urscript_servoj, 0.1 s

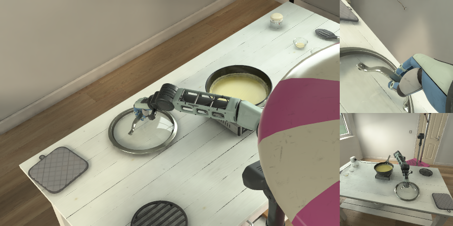R joints -36 53 47 51 -49 40 16, 779 700 71, 11 18 -98, 48 85 21, 1, tips 14 32 103, 17 47 105, 4 45 103, -10 51 101, -24 44 92. Camera -684 352 1486, 72 11 -69, 7 -99 -8
servoj([-0.6325, 0.9281, 0.8214, 0.8821, -0.8479, 0.6925, 0.2874])
rq_move(250)
set_thumb([0.014, 0.032, 0.103])
set_index([0.017, 0.047, 0.105])
set_middle([0.004, 0.045, 0.103])
set_ring([-0.010, 0.051, 0.101])
set_little([-0.024, 0.044, 0.092])

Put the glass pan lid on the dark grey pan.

servoj([-0.6352, 0.9277, 0.8291, 0.8643, -0.8368, 0.7132, 0.2790])
rq_move(255)
set_thumb([0.016, 0.062, 0.086])
set_index([0.016, 0.026, 0.094])
set_middle([0.004, 0.041, 0.101])
set_ring([-0.010, 0.048, 0.100])
set_little([-0.020, 0.041, 0.090])
